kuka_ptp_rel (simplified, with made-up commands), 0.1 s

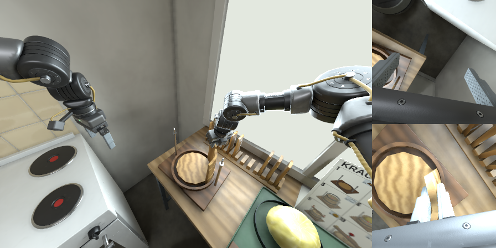R joints 107 14 -118 95 -57 2 -32, 593 -97 194, 24 10 -97, 39 -92 1, 12. L joints 142 47 -133 119 -73 28 129, 443 363 342, 0 0 -100, 41 91 0, 110. Torso joints 755. Base. Camera 136 8 683, 78 7 -62, 9 -100 0

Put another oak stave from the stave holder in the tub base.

R: PTP_REL {A1 -0.23, A2 0.04, A3 -0.08, A4 0.07, A5 0.12, A6 -0.26, A7 -0.01}
R: GRIP(0.0)
